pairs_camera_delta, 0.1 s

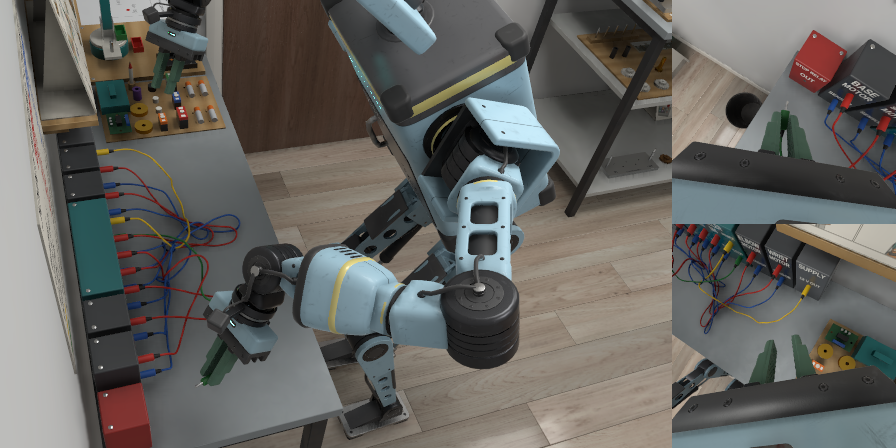R -353 -284 1491, -35 89 29, -87 -42 24, 23. L -191 231 1127, -49 80 35, -63 -60 49, 11. Base. Camera 1110, 13 -68 -72

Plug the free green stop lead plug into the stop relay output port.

R: position x=+0 y=+0 z=+0 | L: position x=-36 y=+22 z=+4 rotation rx=-1.9 ry=+9.2 rz=+10.1 grip=-11 | base forward=+0 left=+0 turn_left=+0.0
